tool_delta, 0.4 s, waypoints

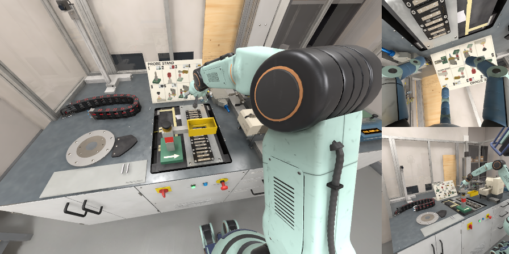R 25 412 626, -12 75 66, -74 -51 44, 90, tips 0 -53 147, 46 27 146, -46 27 146. Base. Camera 1497, 0 74 67, 100 0 0

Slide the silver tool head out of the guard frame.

R499500500500500500501t500500500i500499500m500500500 B502456500
